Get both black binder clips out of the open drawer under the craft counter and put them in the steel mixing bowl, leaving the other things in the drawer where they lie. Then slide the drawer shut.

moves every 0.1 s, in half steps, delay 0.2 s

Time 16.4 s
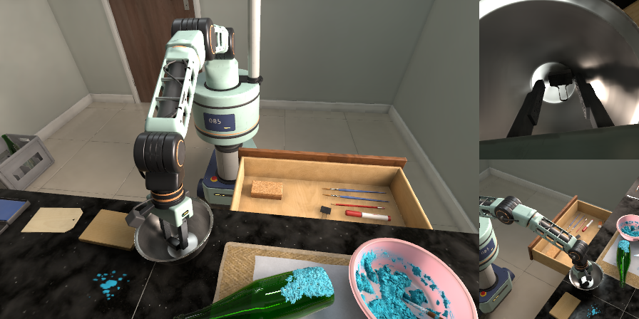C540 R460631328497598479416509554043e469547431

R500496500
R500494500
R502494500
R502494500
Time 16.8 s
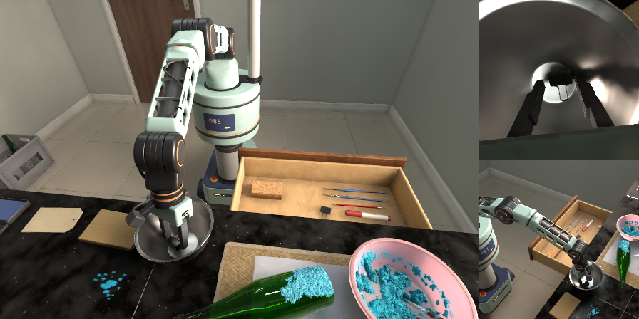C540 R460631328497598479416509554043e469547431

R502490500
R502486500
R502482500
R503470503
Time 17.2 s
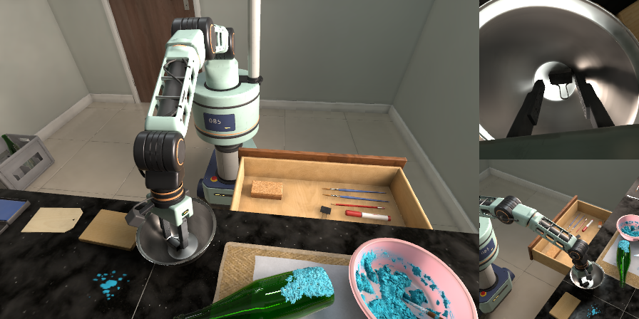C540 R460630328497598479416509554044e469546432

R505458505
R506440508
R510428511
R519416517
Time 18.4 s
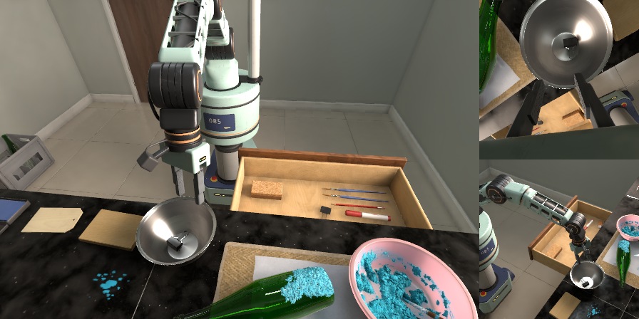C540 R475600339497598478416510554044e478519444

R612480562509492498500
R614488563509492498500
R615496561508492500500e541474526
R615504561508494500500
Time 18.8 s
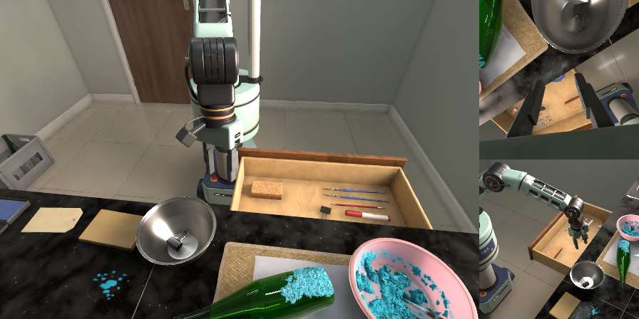C540 R492595348499598482415508551044e485512450

R615510559508494500500
R616518557508494500500
R616522555508494500500
R617528553508494500500
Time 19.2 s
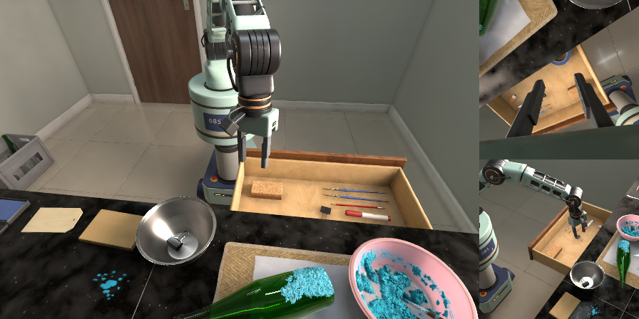C540 R510596357499599486413506549044e492509454

R615534553511494498500
R613540550509492498500
R612546548509492498500
R607554544508492500500
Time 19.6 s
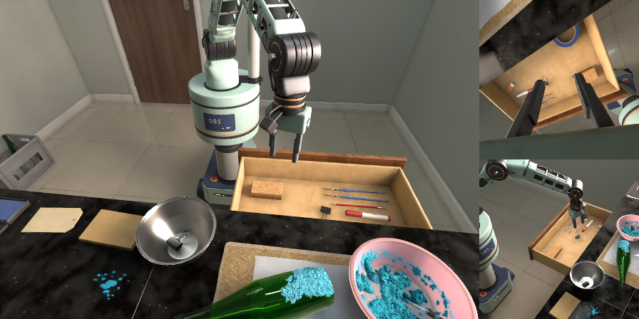C540 R528601366500600491411504546044e500510455

R605562544508494500500
R599572541508494500500
R593580539509494498500
R584590535506494499500
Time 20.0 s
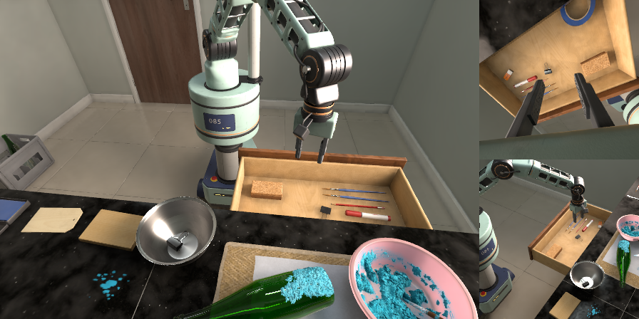C540 R545609372500600496409502542044e508515454

R577598531506496499500
R566606526
R554612521
R542618514
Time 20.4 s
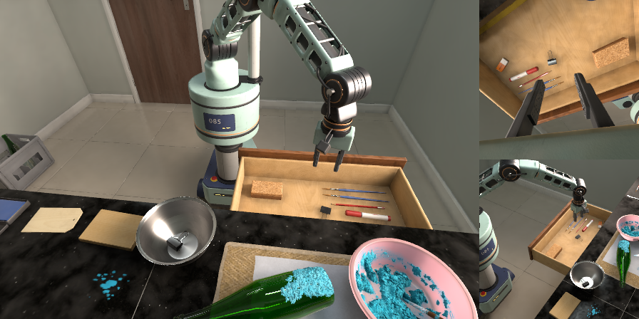C540 R558623378501600500408501540044e516524451

R530618511
R521616507
R515612506
R509602504
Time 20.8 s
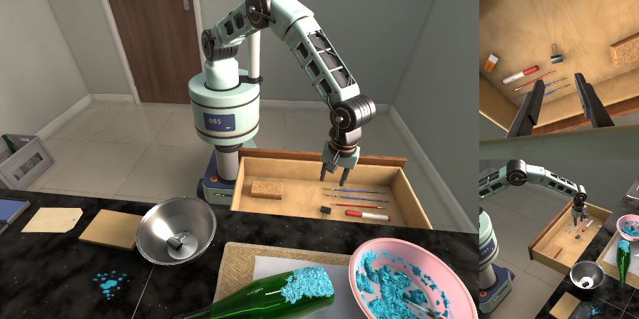C540 R565642380501600500408500540044e522534447

R505592503
R503578503
R501564502
R502548500
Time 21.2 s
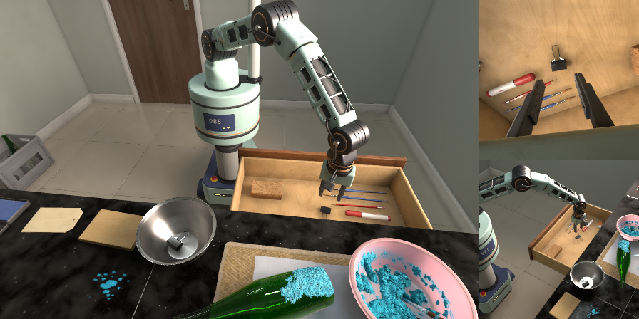C540 R567658381501600500408500540044e524544444

R500532500
hold
hold
hold
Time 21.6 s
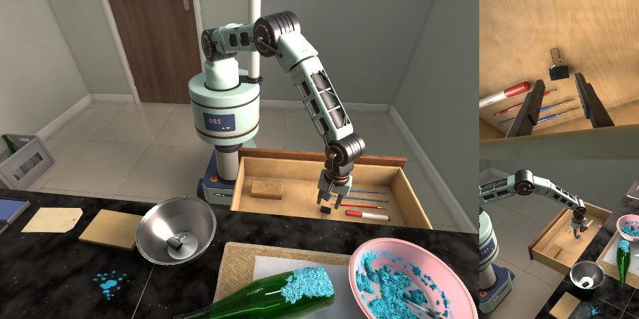C540 R567666381501600500408500540044e525549443

R500500500
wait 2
R500502500
R500506500
R500510502
R500514502
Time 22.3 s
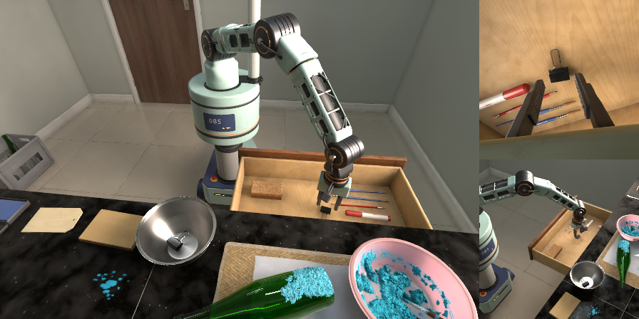C540 R567667381501600500408501540044e525549443

R500514502
R501516502
R502516500
R502516500
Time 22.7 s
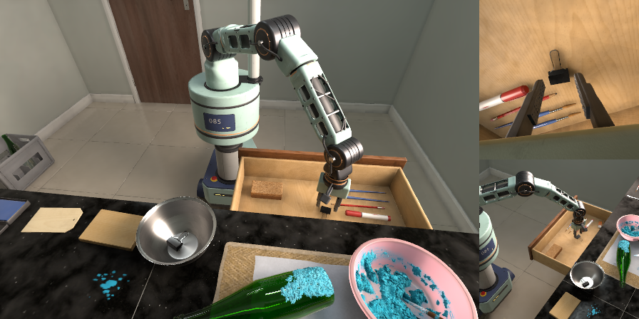C540 R567669381501600500408501540044e526551443

R500514500
R500514502
R500512502
R500510502
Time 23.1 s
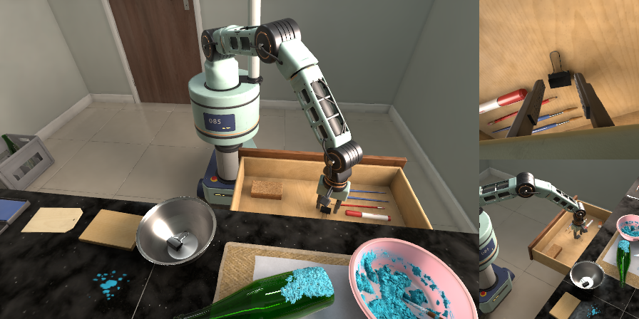C540 R567671381501600500408501540044e526553443

R500506500
hold
hold
hold
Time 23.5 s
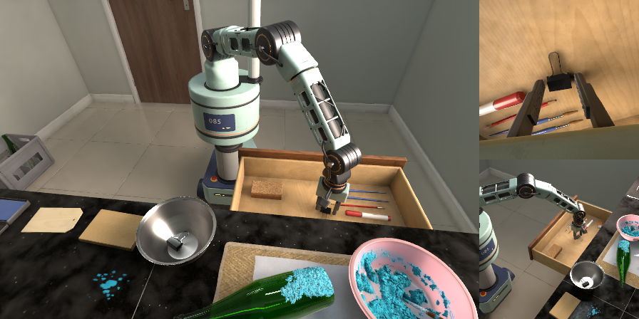C540 R567673381501600500408501540044e526554442

R500498500500500500476
hold
hold
hold
hold
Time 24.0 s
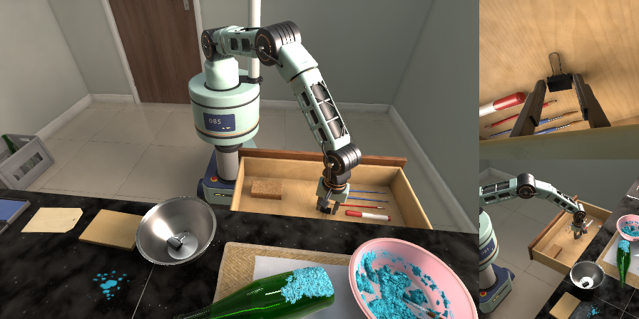C540 R567673381501600500408501540031e526554442

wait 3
R500494500
R500486500
R500472500
R500456502
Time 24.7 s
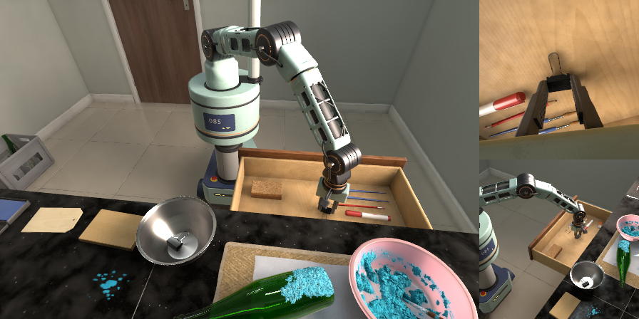C540 R567672381501600500408501540031e526553442

R498440501
R498424501
R496408499
R496396499
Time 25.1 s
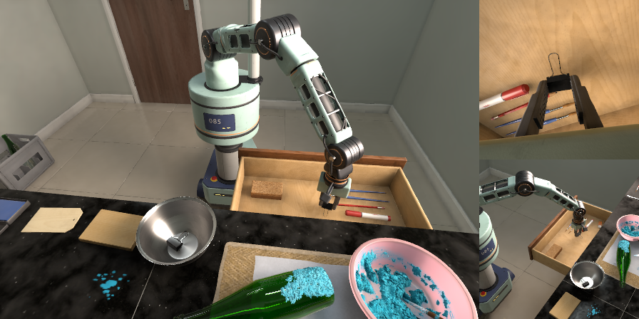C540 R567665381501600500408501540031e525547444

R492386498
R487380495
R479376495
R471376491500500500500
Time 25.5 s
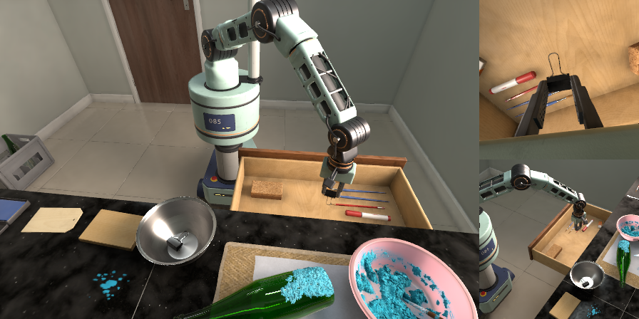C540 R566648380501600500408501540031e523536447

R464378487498500500500e458430521
R453382482496500501500
R442388476494502501500
R431394471494502501500
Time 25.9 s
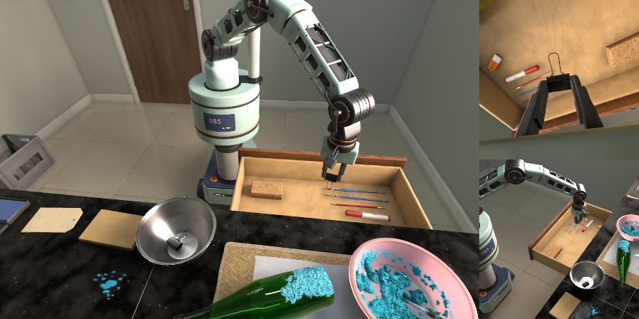C540 R561629379501600499408501540031e517525450

R420402466494504501500
R411412462494504501500
R405420458491504502500
R400428455491502502500
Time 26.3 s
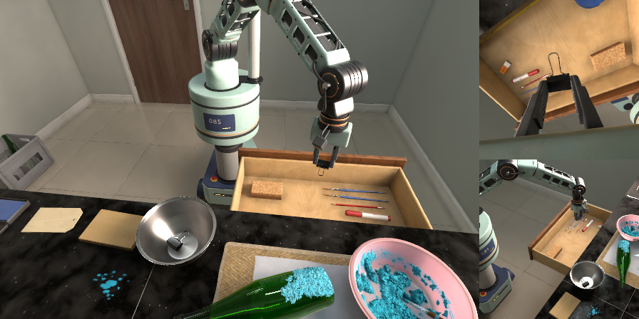C540 R549613374501600495409503541031e509516453

R396438452491502502500
R391446451491502502500
R387454448492504500500
R388460446492504500500
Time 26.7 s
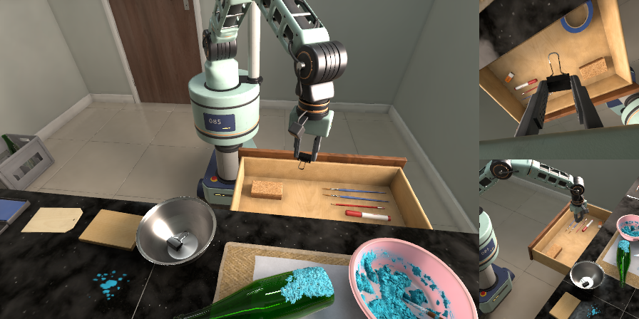C540 R533603366500600491409504542031e501511455

R386468443492504500500
R387474442491504502500
R385480441491504502500
R385486439491504502500
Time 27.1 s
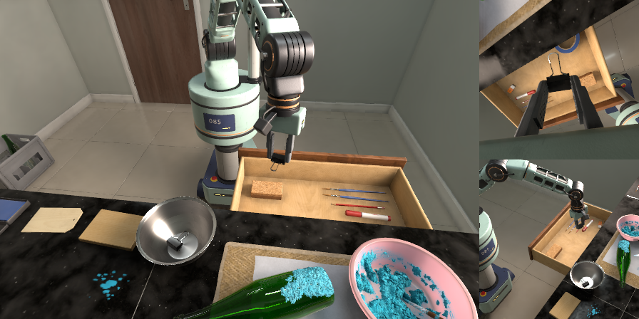C540 R513597357499599486410506544031e493510453

R386492437492502500500
R386496435492502500500
R387502433492502500500
R389512434491502502500
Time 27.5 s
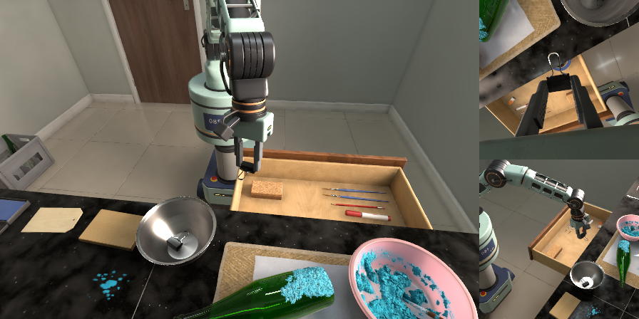C540 R498595348499598482411507545031e486513449

R392522435
R400534437
R410548439
R423560444
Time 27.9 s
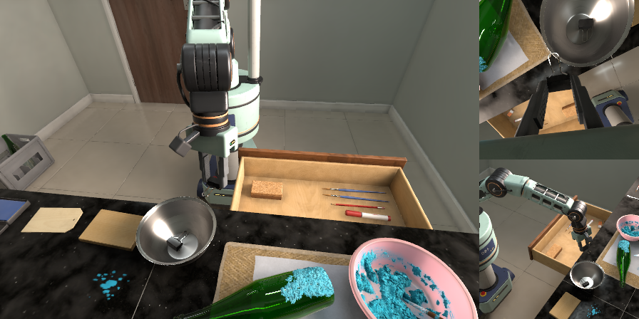C540 R481598338498598479411508545031e478522443

R439570454
R457572465
R473568477
R483560486
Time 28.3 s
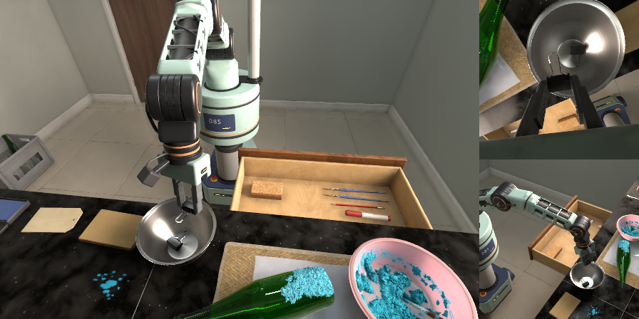C540 R470608330498598479411508545031e473535436

R491546494
R495532497
hold
hold
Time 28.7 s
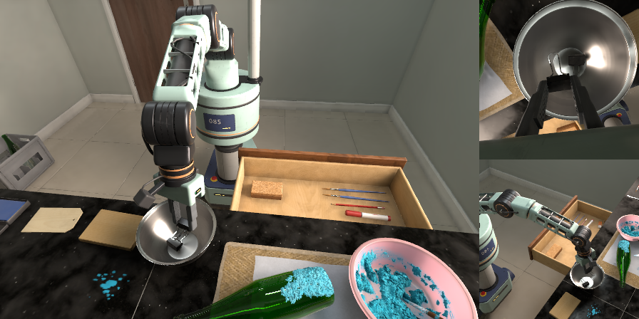C540 R468617328498598478411508545031e472540433

R500502500
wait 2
R501502502
R501506502
R501510502
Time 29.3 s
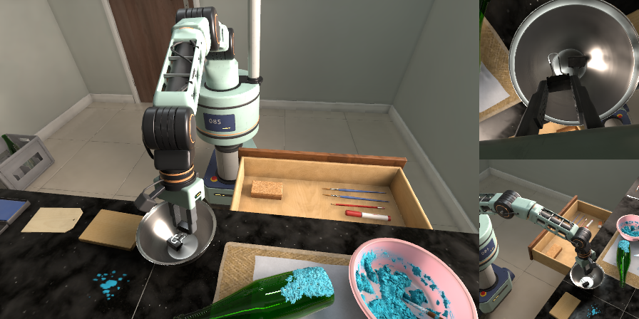C540 R467618328498598478411508545031e472541433

R501512502
R501512504
R499512504
R499512504
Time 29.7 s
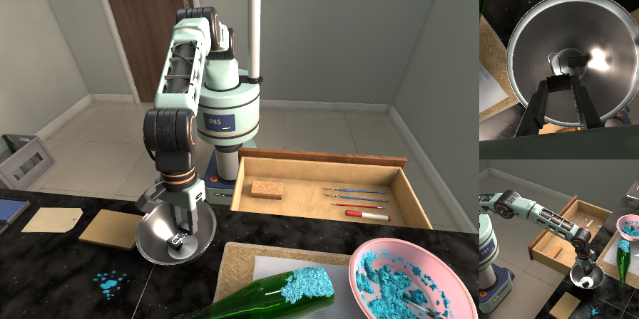C540 R468619328498598478411508545031e472541433

R499512504
R501514504
R501512504
R501512504
